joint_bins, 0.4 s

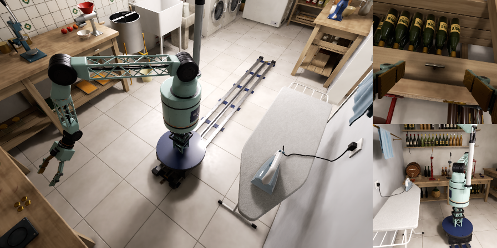R joints 124 75 93 -37 -46 8, -412 -923 658, -3 -82 -57, 100 -3 -1, 130. Torso joints 154. Base. Camera 633 -851 1864, -36 53 -76, 81 58 2

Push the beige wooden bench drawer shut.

132 123 141 129 121 122 189 128 128 128 128
